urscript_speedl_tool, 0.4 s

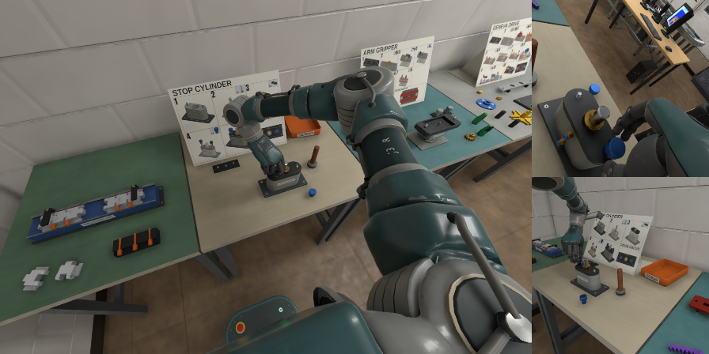R 17 552 419, 0 100 -1, 78 -1 -63, 33, tips 15 23 124, 24 71 125, 7 71 125, -10 40 66, -21 39 60. Base. Head -20 55. Camera 671, 0 82 57, 100 0 0

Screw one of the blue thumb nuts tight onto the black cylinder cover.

speedl(in_tool([0.000, -0.001, 0.000, 0.00, 0.00, 0.00]), a=5)
rq_move(197)
set_thumb([0.000, 0.015, 0.000])
set_index([0.000, -0.015, 0.000])
set_middle([0.000, -0.015, 0.000])
set_ring([0.000, 0.000, 0.000])
set_little([0.000, 0.000, 0.000])
set_base([0.000, 0.000, 0.000])
set_head([0.00, 0.00])
